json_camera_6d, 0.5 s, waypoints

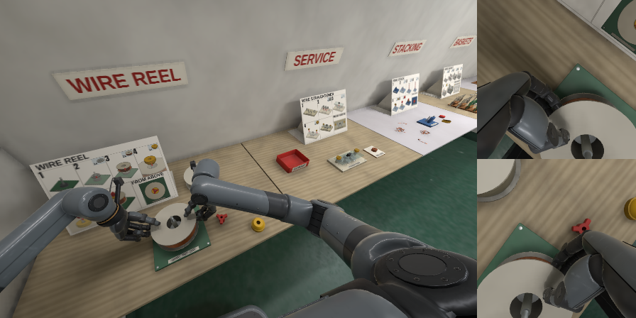R -172 208 594, -69 69 20, 60 39 70, 26, tips 17 25 124, 25 68 125, 6 68 125, -13 40 67. L -303 238 561, 74 37 56, 63 -67 -39, 26, tips 16 -25 124, 25 -67 124, 6 -67 124, -13 -40 66. Base. Camera 657, 0 -74 -67
{"right": {"position": [-0.172, 0.208, 0.594], "rotation": [-0.401, -0.607, 0.686, 0.597, 0.395, 0.698], "gripper": 0.026, "thumb": [0.017, 0.025, 0.124], "index": [0.025, 0.068, 0.125], "middle": [0.006, 0.068, 0.125], "ring": [-0.013, 0.040, 0.067]}, "left": {"position": [-0.303, 0.238, 0.561], "rotation": [-0.231, -0.644, 0.729, 0.635, -0.668, -0.389], "gripper": 0.026, "thumb": [0.016, -0.025, 0.124], "index": [0.025, -0.067, 0.124], "middle": [0.006, -0.067, 0.124], "ring": [-0.013, -0.040, 0.066]}, "base": [0.000, 0.000, 0.000]}

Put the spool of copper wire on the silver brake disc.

{"right": {"position": [-0.171, 0.212, 0.594], "rotation": [-0.407, -0.607, 0.682, 0.586, 0.399, 0.705], "gripper": 0.038, "thumb": [0.017, 0.013, 0.124], "index": [0.025, 0.070, 0.123], "middle": [0.006, 0.074, 0.122], "ring": [-0.013, 0.041, 0.067]}, "left": {"position": [-0.301, 0.240, 0.562], "rotation": [-0.229, -0.651, 0.724, 0.630, -0.666, -0.400], "gripper": 0.039, "thumb": [0.016, -0.013, 0.124], "index": [0.026, -0.073, 0.125], "middle": [0.006, -0.074, 0.123], "ring": [-0.013, -0.040, 0.066]}, "base": [0.000, 0.000, 0.000]}
